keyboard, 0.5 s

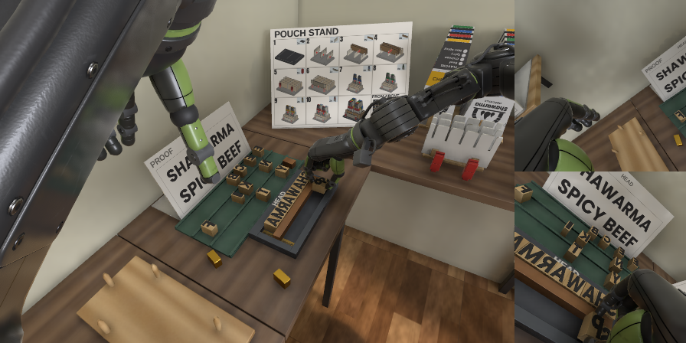R 117 468 513, -6 100 5, -84 -8 54, 13, tips 15 27 124, 16 67 125, 6 45 63, -10 43 56, -22 42 51. L -103 162 229, 0 100 0, 85 0 -53, 96, tips 15 12 123, 21 -106 124, 4 -106 125, -13 -107 122, -28 -104 102. Base. Camera 514, -4 64 77, 100 7 0

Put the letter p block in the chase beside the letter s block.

R> d3 f7 w3 x13
